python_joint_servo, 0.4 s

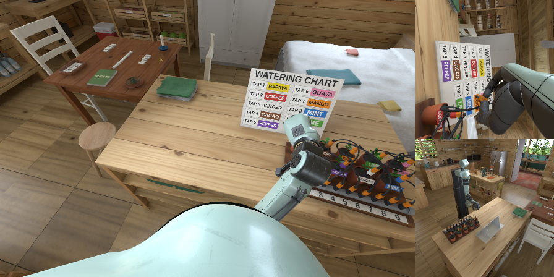R joints 33 12 138 25 -80 -63, 582 -227 1040, 59 -55 -59, 80 52 31, 0, tips 23 41 128, 25 67 130, 8 54 76, -14 51 67. Torso joints 550. Base. Camera 103 18 1522, 59 15 -79, 25 -97 0
arm.servo_j([0.581, 0.211, 2.417, 0.438, -1.393, -1.103])
arm.gripper.move(0.000)
arm.move_thumb(0.023, 0.041, 0.128)
arm.move_index(0.025, 0.067, 0.130)
arm.move_middle(0.008, 0.054, 0.076)
arm.move_ring(-0.014, 0.051, 0.067)
torso.move(0.550)
base.move(0.000, 0.000, 0.000)

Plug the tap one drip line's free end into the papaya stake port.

arm.servo_j([0.693, 0.194, 2.389, 0.594, -1.317, -1.438])
arm.move_thumb(0.023, 0.052, 0.123)
arm.move_index(0.027, 0.056, 0.124)
arm.move_middle(0.008, 0.053, 0.077)
